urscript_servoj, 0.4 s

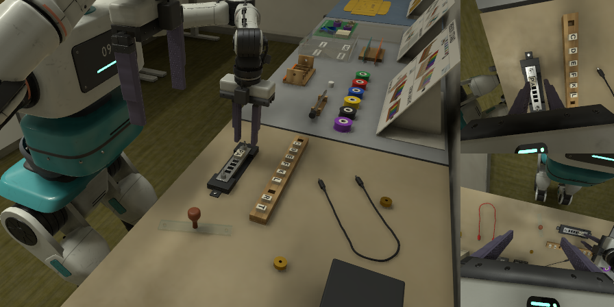R joints 115 34 -70 104 -58 115 -99, 347 -137 329, 0 0 -100, 0 100 0, 128. L joints 90 44 -89 115 91 -91 -23, 404 164 79, 0 0 -100, 100 -7 0, 36. Torso joints 255. Base. Camera 661 -628 613, -29 77 -57, 94 35 0
servoj([2.0120, 0.5932, -1.2270, 1.8190, -1.0202, 2.0094, -1.7238]) # right
rq_move(0) # right
servoj([1.5755, 0.7671, -1.5495, 2.0031, 1.5858, -1.5884, -0.4030]) # left
rq_move(183) # left
set_torso([0.255])
set_base([0.000, 0.000, 0.0000])

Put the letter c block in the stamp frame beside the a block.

servoj([1.5659, 0.7989, -1.5419, 1.8486, 1.5764, -1.5953, -0.5899]) # left
